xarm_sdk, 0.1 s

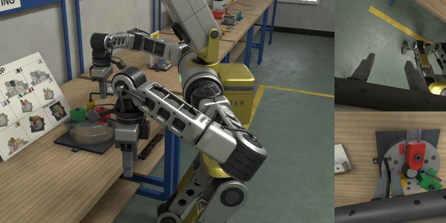R 393 -153 162, -1 -1 -100, 21 98 -1, 5. L 259 419 222, 0 0 -100, -13 -99 0, 62. Base. Camera 211 1189 725, -4 -90 -43, -100 4 2
right.set_servo_cartesian([393.0, -153.5, 161.8, -179.2, -0.2, 167.8])
right.set_gripper_position(40)
left.set_servo_cartesian([259.4, 419.1, 222.0, -179.9, -0.1, -7.7])
left.set_gripper_position(476)
base.move(0.0, 0.0, 0.0)

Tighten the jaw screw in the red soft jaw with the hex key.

right.set_servo_cartesian([392.8, -157.3, 164.3, -179.8, 0.1, 173.1])
right.set_gripper_position(0)
left.set_servo_cartesian([259.8, 419.6, 221.7, -180.0, -0.1, -7.7])
base.move(0.0, 0.2, 0.0)
